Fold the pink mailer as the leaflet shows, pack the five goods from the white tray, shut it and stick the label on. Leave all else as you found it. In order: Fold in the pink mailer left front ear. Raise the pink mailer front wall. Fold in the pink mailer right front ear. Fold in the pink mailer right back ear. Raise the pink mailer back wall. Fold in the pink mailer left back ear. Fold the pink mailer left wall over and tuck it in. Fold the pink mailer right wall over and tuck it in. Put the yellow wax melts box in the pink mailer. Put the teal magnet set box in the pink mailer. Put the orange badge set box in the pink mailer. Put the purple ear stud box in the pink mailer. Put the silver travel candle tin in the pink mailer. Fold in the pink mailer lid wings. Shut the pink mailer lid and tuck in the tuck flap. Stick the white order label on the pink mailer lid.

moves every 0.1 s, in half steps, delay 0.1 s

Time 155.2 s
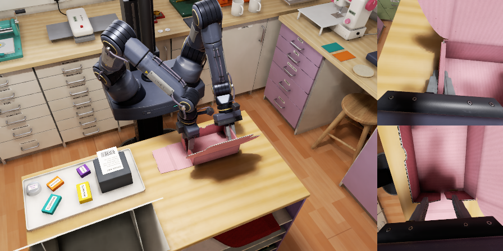C547 R509750459501600500540500408052e450645482 L557761471523577441407500463009e524641520

R469454494500538500500
R461452486497558499500
R457474482500572500496
R452492479500580500500
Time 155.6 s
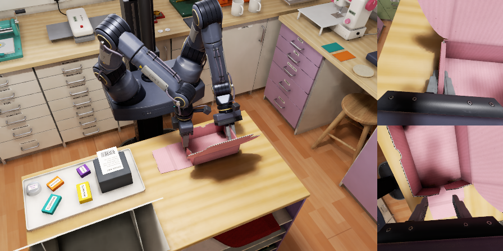C547 R504743458501600500518499402054e445641485 L557761471523577441407499463009e524641521

R453498477500580500500
R453498477500578500500
R453498477500580500500
R451500478500580500500
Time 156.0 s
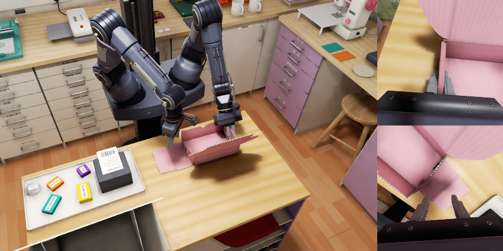C547 R494742453501600500461500408050e441638489 L557761471523577441407500463009e524641521

R448504477500580500496
R437516471500578500500
R427532468500570500500
R420554467500546500500 L502518495
